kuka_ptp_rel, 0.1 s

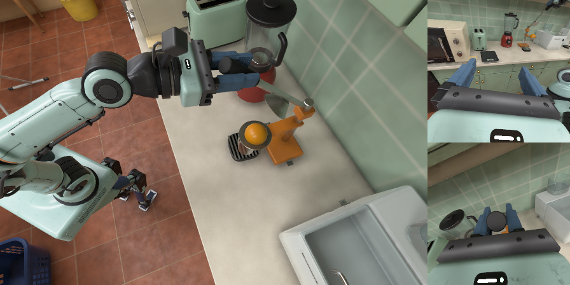R joints 11 -20 -20 74 139 -28 28, 243 -642 472, 62 -76 -19, -79 -60 -13, 32. L joints -2 -23 -36 109 56 90 67, 237 278 299, 49 -86 -14, -87 -48 -9, 94. Torso joints 280. Camera -22 -705 753, 37 19 -91, 41 -91 -3

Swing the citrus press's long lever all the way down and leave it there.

R: PTP_REL {A1 1.78, A2 -1.35, A3 1.19, A4 2.96, A5 -1.38, A6 1.74, A7 1.78}
R: GRIP(0.0)
